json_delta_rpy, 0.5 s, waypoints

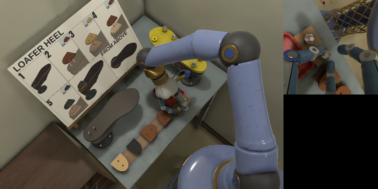R 377 -99 54, -62 -2 -79, -42 85 31, 30, tips 0 -23 147, 20 12 147, -21 12 147. Base. Camera 206 227 1008, 30 -26 -92, -74 -68 -5

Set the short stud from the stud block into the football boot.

{"arm": {"position": {"x": -4.6, "y": 1.7, "z": -10.4}, "thumb": {"thumb_x": 0.0, "thumb_y": -0.2, "thumb_z": 0.0}, "index": {"index_x": -0.3, "index_y": -0.3, "index_z": 0.0}, "middle": {"middle_x": 0.4, "middle_y": -0.3, "middle_z": 0.0}}, "base": {"forward": 0.0, "left": -0.2, "turn_left": 0.0}}
